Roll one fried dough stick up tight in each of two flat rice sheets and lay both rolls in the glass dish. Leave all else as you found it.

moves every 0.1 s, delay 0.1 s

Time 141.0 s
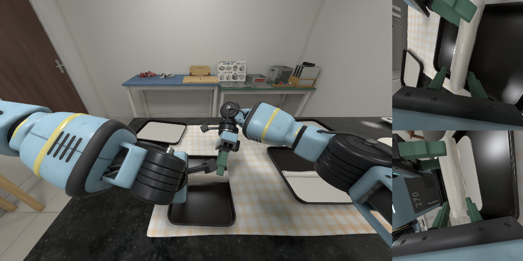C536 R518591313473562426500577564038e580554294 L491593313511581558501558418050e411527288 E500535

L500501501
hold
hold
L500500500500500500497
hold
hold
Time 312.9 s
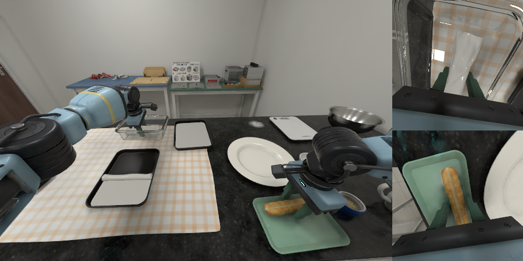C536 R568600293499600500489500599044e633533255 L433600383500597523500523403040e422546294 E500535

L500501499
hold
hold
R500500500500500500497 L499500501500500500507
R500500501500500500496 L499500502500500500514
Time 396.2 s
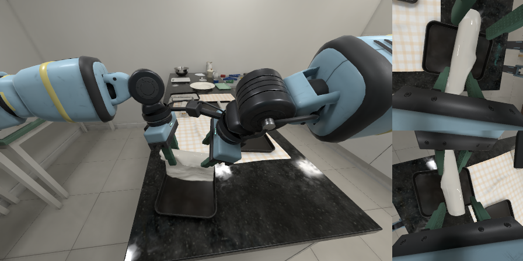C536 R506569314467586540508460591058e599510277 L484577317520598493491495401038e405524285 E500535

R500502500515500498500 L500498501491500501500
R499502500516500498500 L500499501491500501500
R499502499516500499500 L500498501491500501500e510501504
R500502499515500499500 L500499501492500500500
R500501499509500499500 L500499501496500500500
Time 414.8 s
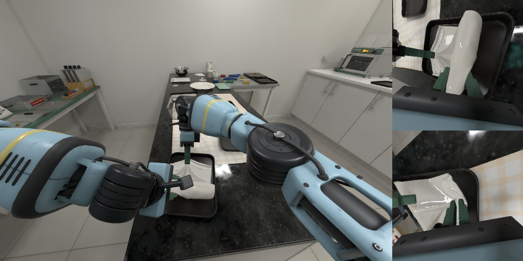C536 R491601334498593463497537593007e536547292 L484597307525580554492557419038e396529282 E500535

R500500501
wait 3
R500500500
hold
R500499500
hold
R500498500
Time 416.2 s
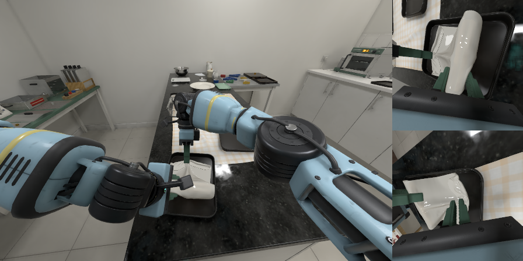C536 R491597332498593463497537593007e540544293 L484597307525580554492557419038e396529282 E500535

hold
hold
hold
R503497500500501501513
R506493500501502502500
R509490502502503502500
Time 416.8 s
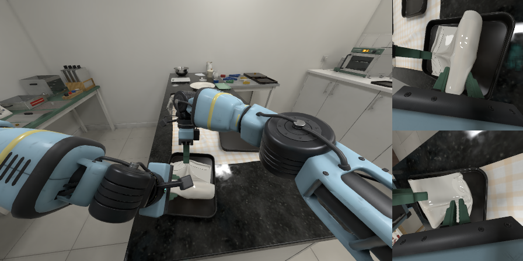C536 R491595330497593463498537593007e544542293 L484597307525580554492557419038e396529282 E500535

R509490502503504502500 L500499500
R508489501503504503500 L500495501
R507488500503504503500 L500491502499500500500
R508487500503504503500 L500489503498500500500
R509486500503504504500 L500489502498500500500
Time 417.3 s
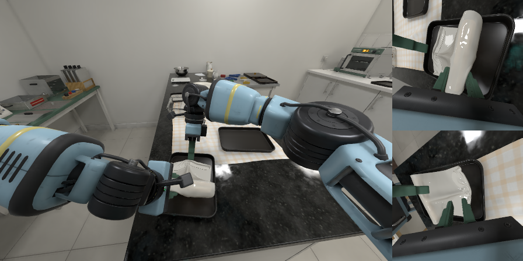C536 R495590331490594468502532595020e556537295 L484595307525581554492557418038e396528282 E500535

R510486500503505504500 L500488501498500500500
R511484500503505504520 L500487501497500500500
R510482500505504504500 L500486500496500500500
R511482499506502504500 L500485500496500501500
R511481498507501504500 L501484500495500501500
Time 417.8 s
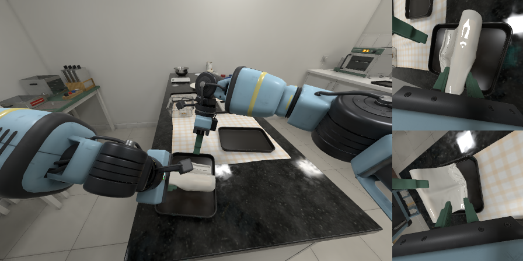C536 R501581331481595476508526596036e569531294 L484589308525583549492552415038e395524280 E500535

R512481497508501504500 L501484500494500500500
R511480495509501503500 L500483499493500500500e500488495
R511481493509501503500 L499483497491500501500
R510480493508500504500 L500483494489500501500
R509483493508500504516 L500484491488500501500
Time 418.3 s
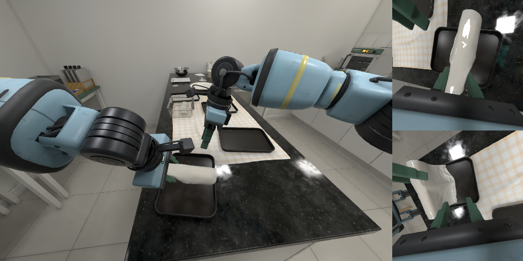C536 R507571329474596492509511599040e584525290 L484580308524589538491541409038e395518278 E500535

R507483494509500503500 L499484491488500501500
R507485493508500502500 L499485491488500501500
R507486494508500502500e515489489 L499487491488500501500
R507488494508500501500 L499489490488500501500
R505489493507500500500 L499491489488500501500e503497500
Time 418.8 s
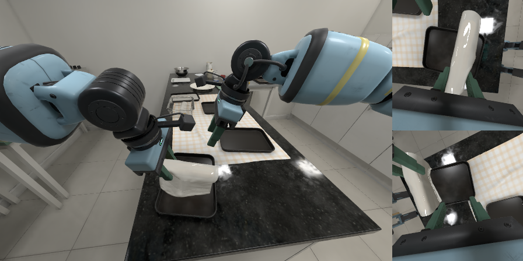C536 R511562325469595507509495600056e595520284 L483572303522596517491520402038e396516277 E500535

R503489493506500501500 L499492489489500501500
R503491493506500501500 L498494488489500501500
R504492494506500501500 L498494488489500501500
R503493495505500500500 L498495488490500501500
R503494496505500500500 L499496488491500501500
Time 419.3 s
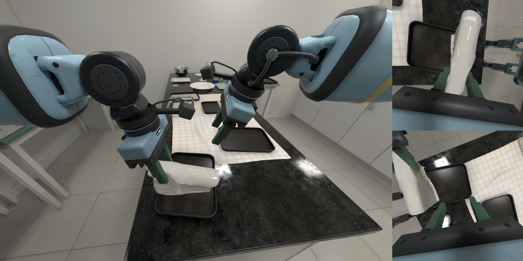C536 R513557322467592519509483598056e601516279 L483567296520598496490498400038e397516277 E500535

R501495495505499501500 L499497487491500501500
R501495496504500501500 L499496488491500501500
R501497497503500500500 L500497493494500500500
hold
hold
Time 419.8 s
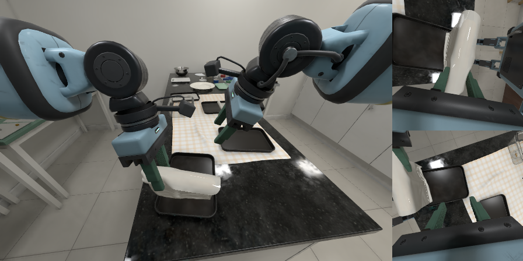C536 R514554319466590527509475596056e604514277 L482565290519596481490483402038e398517279 E500535

hold
hold
hold
hold
hold
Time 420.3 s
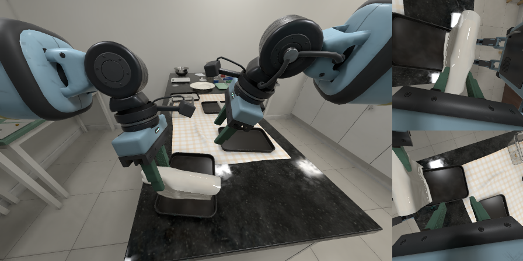C536 R514554319467590527509474596056e604514277 L482565290519596481490483402038e398517279 E500535

hold
hold
hold
hold
hold
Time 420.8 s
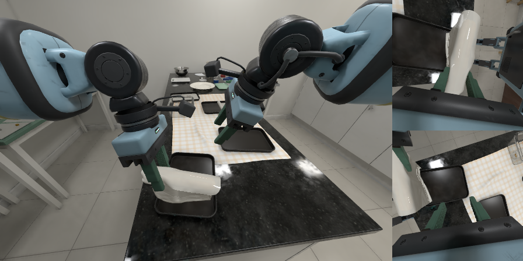C536 R514554319467590527509475596056e604514277 L482565290519596481490483402038e398517279 E500535

hold
hold
hold
hold
hold
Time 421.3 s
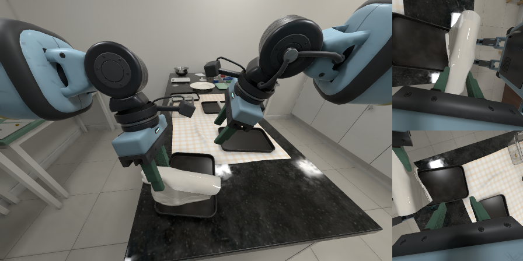C536 R514554319467590527509475596056e604514277 L482565290519596481490483402038e398517279 E500535

hold
hold
hold
hold
hold
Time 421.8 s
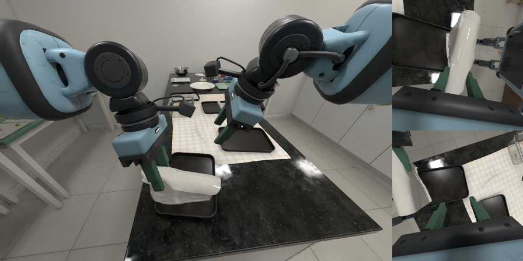C536 R514554319467590527509475596056e604514277 L482565290519596481490483402038e398517279 E500535

hold
hold
hold
hold
hold
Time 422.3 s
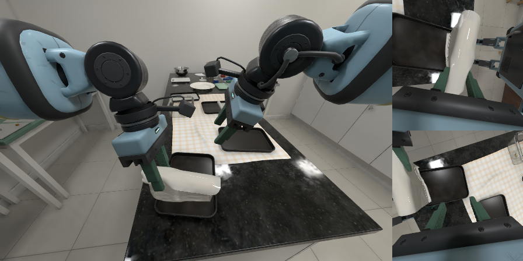C536 R514554319467590527509475596056e604514277 L482565290519596481490483402038e398517279 E500535

hold
hold
hold
hold
hold
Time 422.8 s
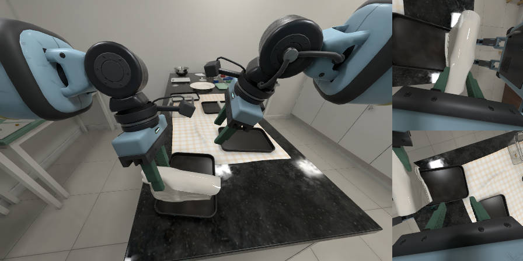C536 R514554319467590527509475596056e604514277 L482565290519596481490483402038e398517279 E500535

hold
hold
hold
hold
hold
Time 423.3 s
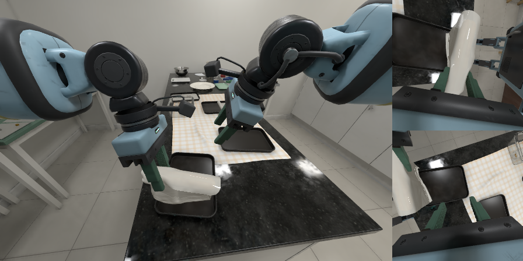C536 R514554319467590527509475596056e604514277 L482565290519596481490483402038e398517279 E500535

hold
hold
hold
hold
hold
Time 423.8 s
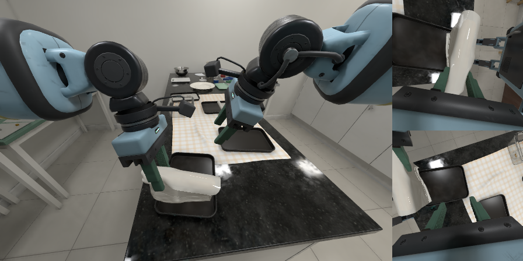C536 R514554319467590527509475596056e604514277 L482565290519596481490483402038e398517279 E500535

hold
hold
hold
hold
hold
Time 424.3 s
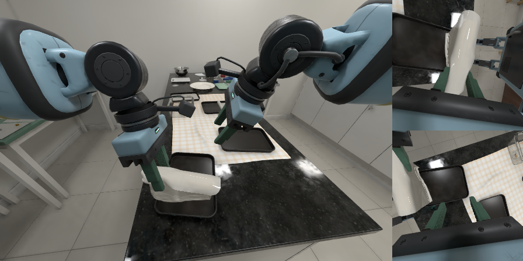C536 R514554319467590527509475596056e604514277 L482565290519596481490483402038e398517279 E500535

L500500497
L500500495500500498500
L500500492500500497500
L500500490499500496500
L500500487499500496500e490500494
L499501485500500495500
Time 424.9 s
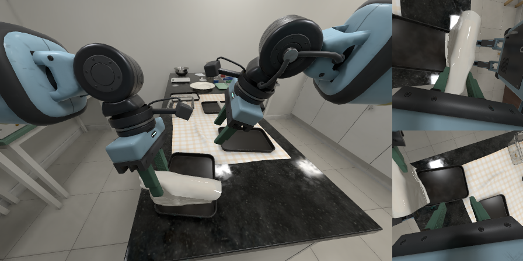C536 R514554319467590527508474596056e604514277 L482566287523595481490483402038e395518278 E500535

L498502484500500496500
L498504484499500497500
L498504487
L498505489
L499504492
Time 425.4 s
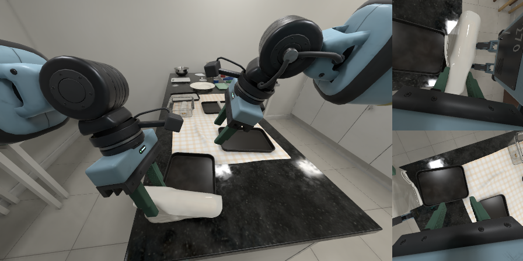C536 R514554319467590527509475596056e604514277 L481567279528594480489483402038e390519275 E500535

L500503495
L500502498
hold
hold
hold
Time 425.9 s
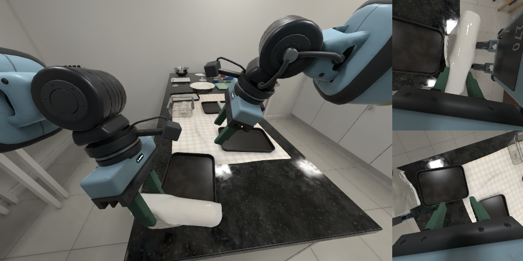C536 R514554319467590527509475596056e604514277 L481569277528594480489483402038e389520274 E500535

hold
hold
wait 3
L499502497
L499505494
L499507495
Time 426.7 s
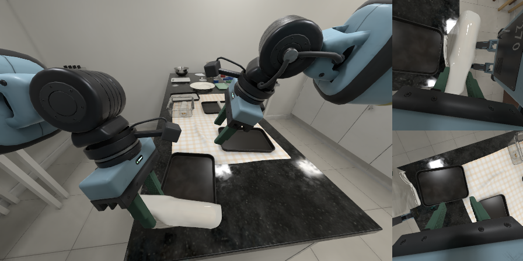C536 R514554319467590527509475596056e604514277 L481569276528594480489483402038e389520274 E500535

L500506498
L501505502
L501505505e501500501
L500505508
L500504510
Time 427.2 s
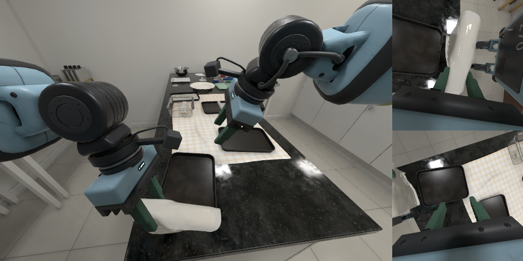C536 R514554319467590527509474596056e604514277 L481573276528594480489482402038e389521275 E500535

L501503511501500499500
L501502512502500499500
L501501512503500500500
L501502512503500500500
L502502513503500500500
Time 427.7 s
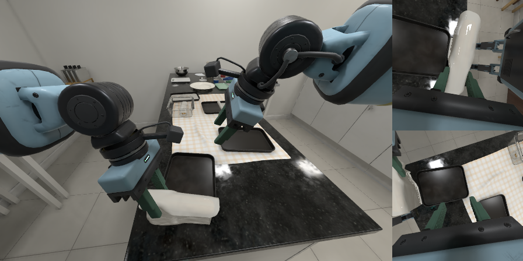C536 R514554319467590527509474596056e604514277 L482574283529594483489486402038e390522276 E500535

L503502513504500500500
L502502513504500499500e503497500
L501502512504500499500
L501501511504500499500
L501502510504500500500
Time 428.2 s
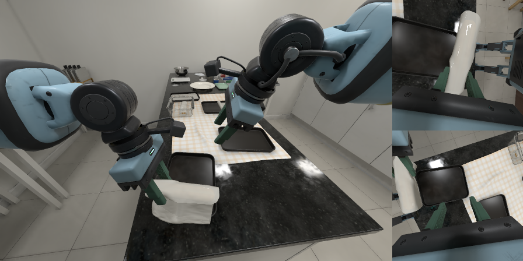C536 R514554319467590527509475596056e604514277 L482575289530595489488492401038e391522276 E500535

L501503509504500500500
L501502509504500499500
R500500500 L501502509504500499500
L501503509504500500500
L501502508504500500500
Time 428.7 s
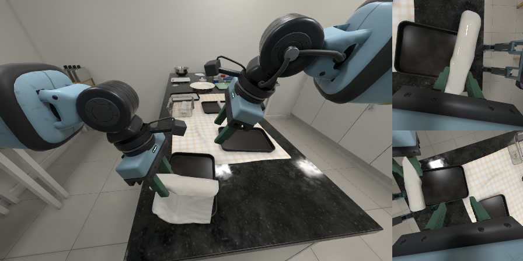C536 R514554319467590527509474596056e604514277 L483576294530595496488500401038e392522277 E500535

L501501507504500499500
L501501504
hold
hold
hold
R500500499502500500505 L500500504502500500500
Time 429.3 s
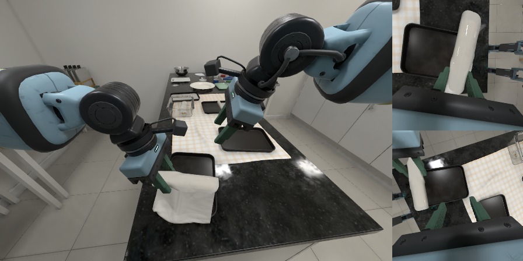C536 R514554319467590527509475596056e604514277 L483577297531595500488504401038e392523277 E500535

R499501498504500500500 L500502508505500500500
R500501497506500500497 L501503509506500499500
R500501497506500499500 L501503508506500499500
R499501497506500499500 L500503509507500499500
R498503497506500500500 L500503510507500499500
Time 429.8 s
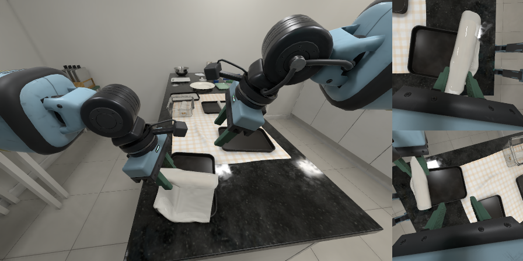C536 R514554318467588534508467594059e605513275 L484578300531595507488512401038e392523277 E500535

R499503496505500500500 L501505510507499499500e500497499
R500503496505500500500 L501506511508499499500
R500503496506500500500 L501506512509500499500
R499504495506500499500 L500507513509500499500
R498504496506500499500 L501506513510500499500
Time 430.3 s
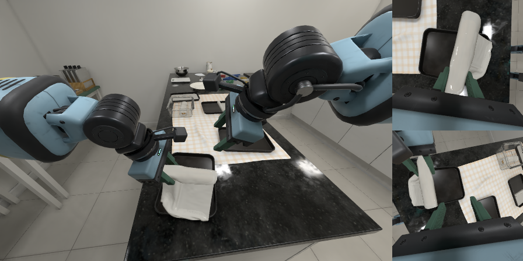C536 R514556316467584543508457590059e606513274 L484582306533592521489526404038e391523277 E500535

R498505496505500499500e499496498 L501506511509500499500
R499504498503500500500 L501504507506500500500
hold
hold
hold
